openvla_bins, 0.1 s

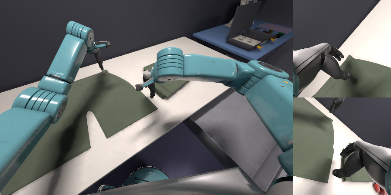R 13 -35 462, 0 62 78, -31 -75 59, 57, tips 15 11 124, 21 82 125, 4 83 125. L -272 -197 585, 0 62 79, 39 72 -57, 56, tips 15 -11 125, 21 -83 125, 4 -83 125. Base. Head -8 52. Camera 1255, 0 -62 -79

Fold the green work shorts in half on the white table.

128 132 133 128 128 128 152 128 128 128 128 128 128 128 128 128 128 132 133 128 128 128 151 128 128 128 128 128 128 128 128 128 128 128 128 128 128
